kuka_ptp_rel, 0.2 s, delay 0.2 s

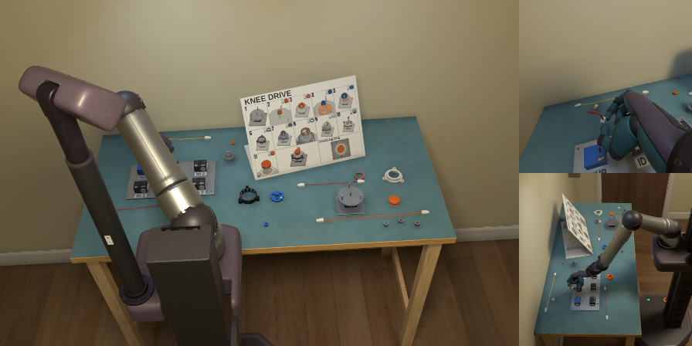R joints -34 58 -14 101 9 -32 66, 632 244 94, 35 59 -73, 88 -48 4, 2, tips 17 34 106, 18 57 108, 6 45 63, -11 43 56, -22 42 50. Torso joints 794. Base. Camera -791 -227 1429, 69 4 -72, -1 -100 -7

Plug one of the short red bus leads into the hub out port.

PTP_REL {A1 4.95, A2 1.30, A3 2.63, A4 -0.95, A5 -12.19, A6 -2.03, A7 1.64}
GRIP(0.0)
